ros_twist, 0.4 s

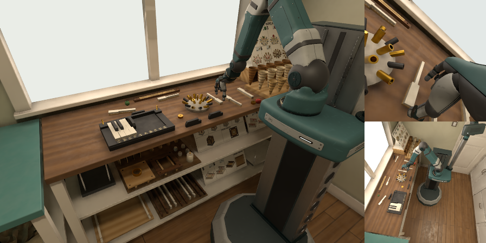R -14 -489 48, 0 2 -100, -18 -98 -2, 45, tips 15 6 124, 15 88 125, 7 43 74. Base. Camera 734 359 574, -43 -73 -54, -86 51 0

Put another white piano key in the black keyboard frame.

twist: {linear: {x: 0.004, y: 0.002, z: -0.058}, angular: {x: 0.00, y: 0.00, z: 0.00}}
gripper: {position: 0.039}
thumb: {thumb_x: 0.000, thumb_y: 0.010, thumb_z: 0.000}
index: {index_x: 0.000, index_y: -0.014, index_z: 0.000}
middle: {middle_x: 0.000, middle_y: 0.000, middle_z: 0.000}
cmd_vel: {linear: {x: 0.000, y: 0.000}, angular: {z: 0.000}}
